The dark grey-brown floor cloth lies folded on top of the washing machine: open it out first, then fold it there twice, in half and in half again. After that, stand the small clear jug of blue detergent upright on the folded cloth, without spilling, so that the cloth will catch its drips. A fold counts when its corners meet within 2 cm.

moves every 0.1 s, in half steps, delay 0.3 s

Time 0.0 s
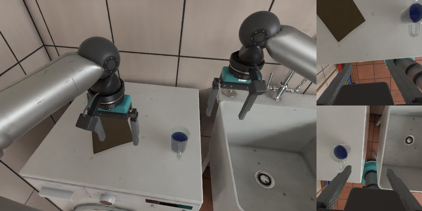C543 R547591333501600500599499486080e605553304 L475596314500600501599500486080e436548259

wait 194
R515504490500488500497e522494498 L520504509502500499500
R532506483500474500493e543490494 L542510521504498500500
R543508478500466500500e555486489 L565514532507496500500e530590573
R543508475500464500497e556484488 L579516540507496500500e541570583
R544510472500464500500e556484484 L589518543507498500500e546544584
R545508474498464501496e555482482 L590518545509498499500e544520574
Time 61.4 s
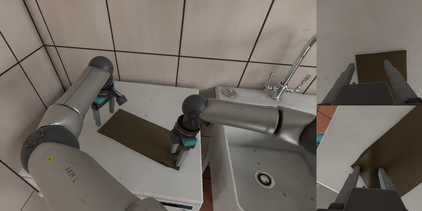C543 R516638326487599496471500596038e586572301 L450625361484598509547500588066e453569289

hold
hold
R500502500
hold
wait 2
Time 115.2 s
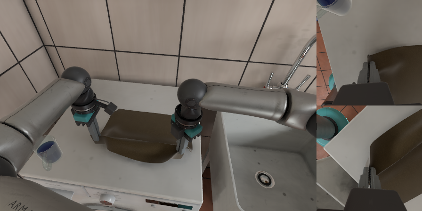C543 R518624322499600501440499580003e584562303 L449624335500600500515500599003e439559267

L500500500
hold
hold
hold
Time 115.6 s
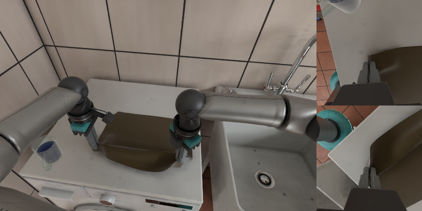C543 R518626318500600500440500580003e584563302 L448626330500600500515500599003e438556264

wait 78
R501486516e501482502 L502486515
R504472533501500502500 L504470533
R507458552504500502500 L506456551
R511448566504500502500 L507444564
R511442574505500504500 L510438572
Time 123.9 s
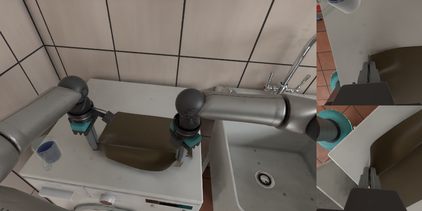C543 R518625319500600500440500580003e584562302 L448625331500600500515500599003e438557265

R510440576505500504500 L511436574
R510438576509500504500 L509434575502500503500
R510438576513500506500 L508434573508500505500
R510438576521500511500 L510434572514500508500e536470550
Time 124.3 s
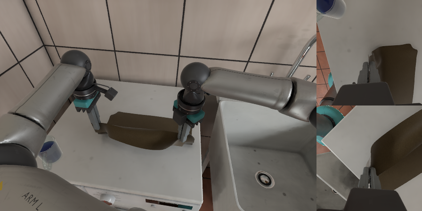C543 R520614332498600503440496580003e583556303 L450614344501600500515500599003e444563277

R510438576527500513500 L511432574521500511500
R512438575530500514500 L511432574525500510500
R511440578531500516500 L509432575524500508500
R510444576530500514500 L508436573522500509500
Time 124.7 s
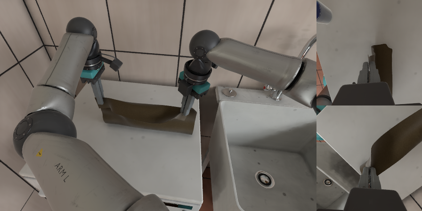C543 R522601349493599512440486579003e582549303 L452599360498600505515495599003e454560292

R510450572529502512500e519480500 L509444570522500509500
R508460566526502512500 L507456564525500510500
R508474558525502510500 L507468557529500508500
R507482557525500510500 L507478557529502508500
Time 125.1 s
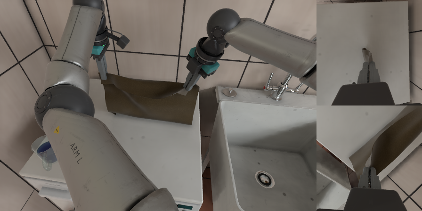C543 R524588365482592534443463573003e587544303 L454584375491597522516480597003e461553300

R506488555524500508500 L507484557528502506500
R508492550521502508500 L508488550525500506500
R506494539518502505500 L506492539520500506500
R502496522511500503500 L502494522512500504500
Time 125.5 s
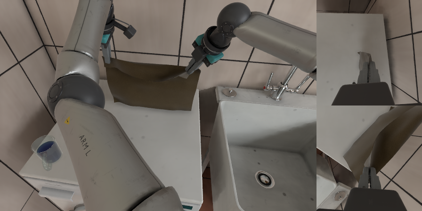C543 R526581379476583551447445564003e591543304 L456576388485590540518462591003e465551303

hold
hold
hold
hold
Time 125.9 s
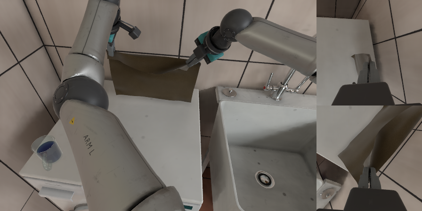C543 R527579387473575561450435557003e592545304 L457574397482583553520451585003e466553304

hold
hold
hold
hold
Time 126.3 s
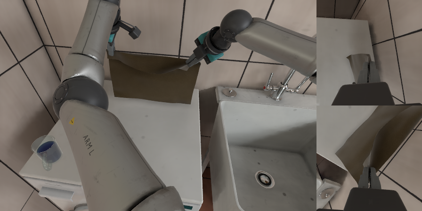C543 R527579387473574561450435557003e592545304 L457574397482583553520450585003e466553304

hold
hold
hold
hold
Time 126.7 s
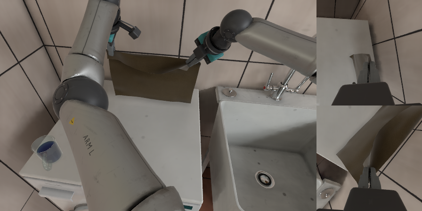C543 R527579387473574561450435557003e592545304 L457574397482583553520450585003e466553304

hold
hold
hold
hold
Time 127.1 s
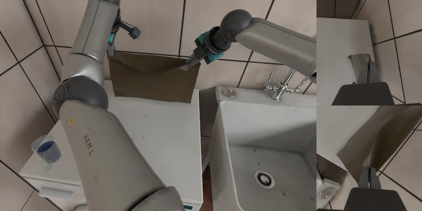C543 R527579387473574561450435557003e592545304 L457574397482583553520450585003e466553304

hold
hold
hold
hold
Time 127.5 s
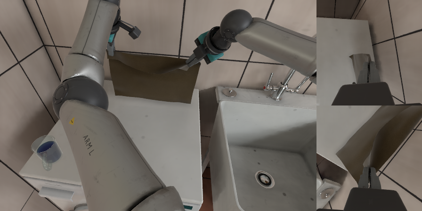C543 R527579387473574561450435557003e592545304 L457574397482583553520450585003e466553304

hold
hold
hold
hold
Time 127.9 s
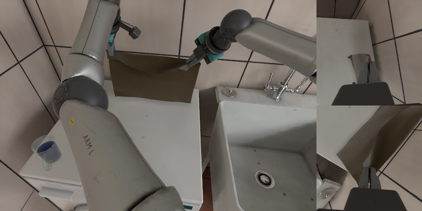C543 R527579387473574561450435557003e592545304 L457574397482583553520450585003e466553304

hold
hold
hold
hold
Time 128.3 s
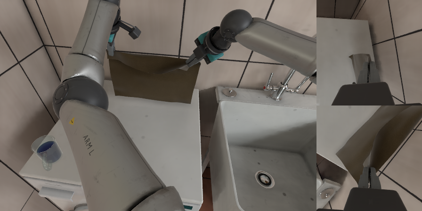C543 R527579387473574561450435557003e592545304 L457574397482583553520450585003e466553304

hold
hold
hold
hold
hold
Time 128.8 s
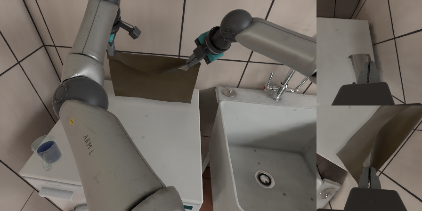C543 R527579387473574561450435557003e592545304 L457574397482583553520450585003e466553304

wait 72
R499500498 L499502498
R489510486493500500500 L491506489494500499500
R477522472487500499500 L481512477489500497500
R474528462483498496500 L475516468483500496500
R475530457481498496500 L478518462481498496500
R485528453480498494500 L486516459481498496500
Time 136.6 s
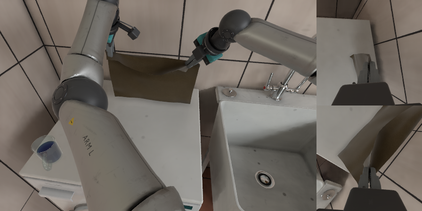C543 R526581385473576559449437559003e591545304 L456575395483585551519453586003e466553303

R489526448480498494500 L490518454480500494500
R493524448480500491500 L494520452480500494500
R498524447480500491500e491494501 L497520450477500493500e486496490
R502524447478500491500 L503522448476500492500
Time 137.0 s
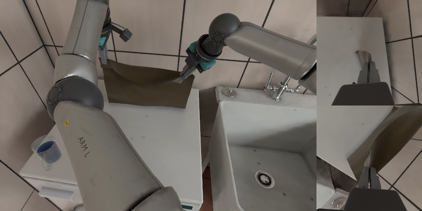C543 R521587376475585547446448566003e587546304 L452579387485591538518464592003e464552302

R507524444475500487500 L506522446475498490500
R507524444475498487500 L508524445475498490500
R508522445475498487500 L508524445474500488500
R509522447475500487500 L511526446474500488500
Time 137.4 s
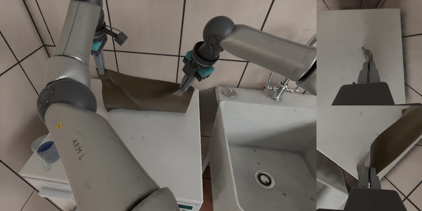C543 R521592364482593533444462574003e586546303 L452584376490597523516479596003e462552300

R509524450477500486500 L510528449478500491500
R506526456481500488500 L505530455487500494500
R503524463485500491500 L501532457e462516465
R500524469486500492500 L502532461e460514459
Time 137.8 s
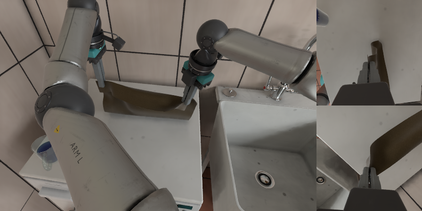C543 R523598352491598516441482578003e583547303 L454589365498600504515496599003e460554299

R500520477489500493500 L500528469e471512469
R501512487 L499516484499500498500e486508481
R501504494 L501504494
hold
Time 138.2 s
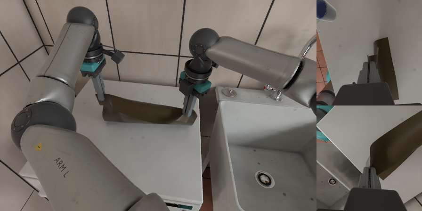C543 R523603345497600504440495580003e580549302 L454596356499600501515500599003e453558292

hold
hold
hold
hold
hold
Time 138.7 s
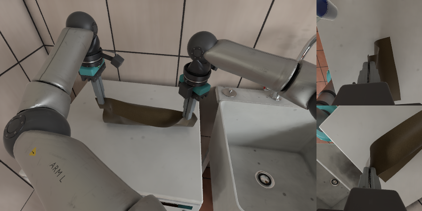C543 R523604344498600503440497580003e579550302 L454597354500600500515500599003e452559290

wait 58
R499510487 L498516485
R497522473499498498500 L494532468498498501500
R495532463497496499500 L492542453500496500500
R495536458497496499500 L493546448
R496538455496496498500e511514503 L494548445499498498500
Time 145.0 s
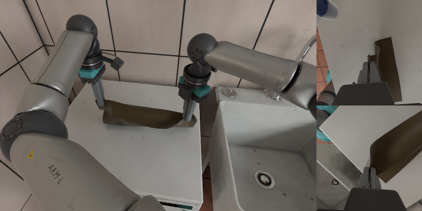C543 R523605342498600503440497580003e580551302 L454600352500600500515500599003e451559288

R495538458e510516501 L493548448499496498500
R494538461497498499500 L494550452499496498500
R494538461497496499500 L493548455499496498500
R495540463500496500500 L495548458
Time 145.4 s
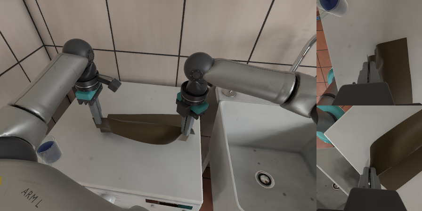C543 R522613333500600501437499578003e583555303 L452610341500600500512500599003e443560276

R495542463 L496548460500498500500
R495540470500498500500 L495546463500496500500
R494536475500496500500 L495540470
R493530488 L497532488
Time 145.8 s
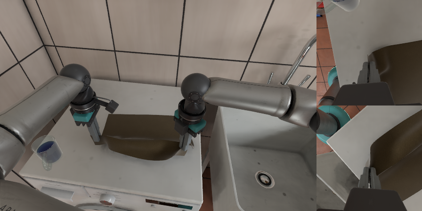C543 R521622324500600500435500576003e585560303 L451621332500600500510500600003e439557266

R497526502501500502500 L499524503503500501500
R496524509 L501522509
R496522512501500502500 L501520509503500501500
R495522510504500502500 L501520509
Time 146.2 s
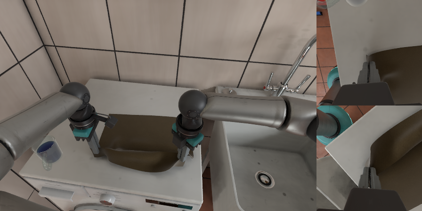C543 R520630321500600500434500575003e585565302 L450629327500600500508500600003e437555262

R496524509 L501520509504500500500
R499524506501500502500 L502520506
R498520501501500502500 L500520500
R500512500
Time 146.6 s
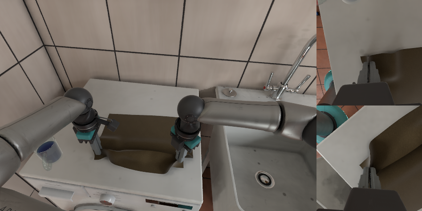C543 R519635323498600502434497575003e584567302 L450633329500600502508498600003e438557263

L500504500
hold
hold
hold
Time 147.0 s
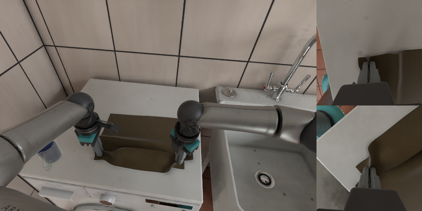C543 R519638323498600503434496575003e584569301 L450636330500600504508496600003e438558263

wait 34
R498504501500500500507 L500506500500500500515
R497506499500500500515 L500508500
R497504492 L498508497
R500504486500500500509 L496502490502500499513
R504504481 L497498483
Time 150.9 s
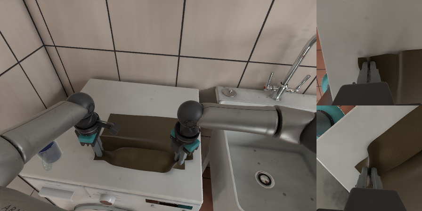C543 R518638323498600503435496575012e584570301 L450637330500600504508496600008e438558264

R504502476500500500509e511496503 L495500482500500500509
R504502476 L495500482
R504502476500500500510 L497498483499500498509
R504502476 L495498482
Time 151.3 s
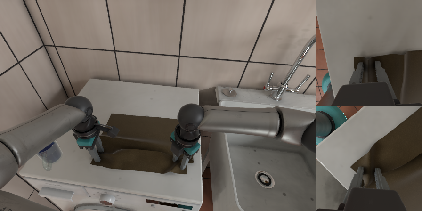C543 R519638320497600503435496576029e585570301 L450637327500600504508496600030e437556262

R504502476498500501509 L495500482500500500509
R504502476 L495500482
R504502476500500500509 L497500483500500500509
R505502478 L497500483
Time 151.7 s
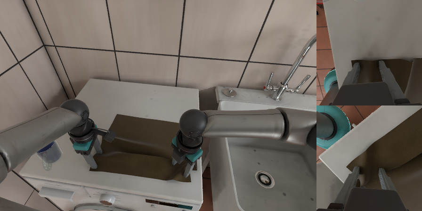C543 R519638316497600503434496575047e587569301 L449637323500600504508496600047e436553259

R503502479 L497500483
R503502486 L497498488
hold
hold
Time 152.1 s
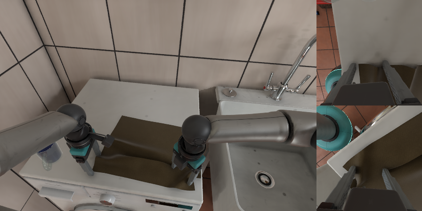C543 R520638311497600503435496575060e589570302 L448637320500600504508496600060e436550257

hold
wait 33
R500490500 L500474500
R500478500 L505450504500500500494
R501468502 L522442517
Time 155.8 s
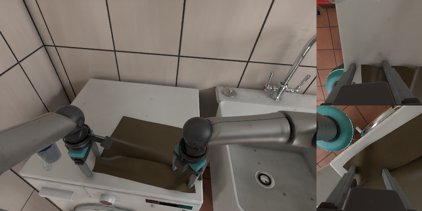C543 R520638310497600503435496575060e589570302 L448637319500600504508496600060e436549256

R500466500500500500496 L545450533498500501488
R502470496499502498500 L566472548497502499500
R505476492499508498487 L579492559497502499489
R506484491500514500500 L584502563498502501500
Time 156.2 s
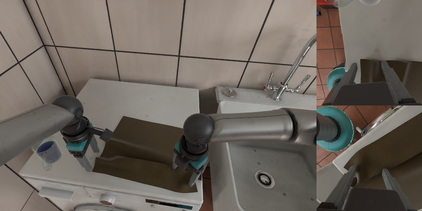C543 R520634310497600503435496576060e590568302 L450629320500600504508496600054e436547255

R506492491498518501488 L587502563498502501489e538564583
R506496491497520499500 L586502562498504501500e546556580
R508498490496520498489 L584500563500504500490e554546582
R507500489499518498500 L585502560500502500500
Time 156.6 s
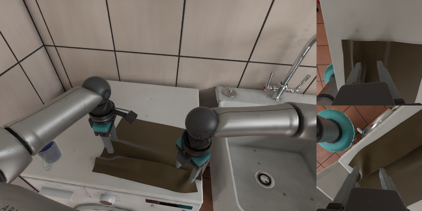C543 R521629308498600503439496579045e591566303 L465625332500600502510498599035e439560268

R507502489499520498489 L586502562498502501492
R508502490497520499500 L583504561
R508502490497520499491 L576508556500502500500
R505502490497520499500 L555520539500502500500
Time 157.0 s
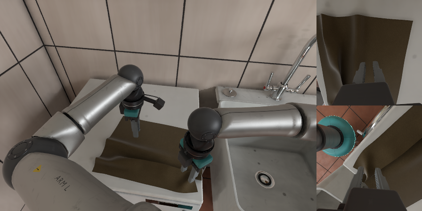C543 R523629306499600502451498587026e592566303 L484625345500600501512499599016e451571285

R504504491499518498500 L534534524
R505508492499512498500e504502500 L515542512
R505514492e504502500 L504540502500502500503
R503518493500502500500e502504499 L500524500502502499503
